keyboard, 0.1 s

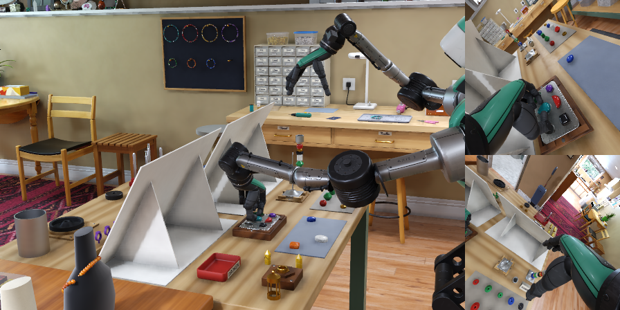R 223 256 1778, 0 100 0, -94 0 34, 96, tips 15 -12 123, 21 106 124, 4 106 125, -13 107 122, -28 104 102. L 48 556 1497, 0 100 1, -39 1 -92, 7, tips 18 -30 107, 18 -61 108, 6 -43 74, -10 -40 66, -21 -38 60. Base. Camera 583, -1 24 97, 100 3 0

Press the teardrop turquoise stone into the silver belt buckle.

L> r5 x3 thumb 0 -1 0 index 0 1 0 middle 0 0 -2 ring 0 0 -2 little 0 0 -1
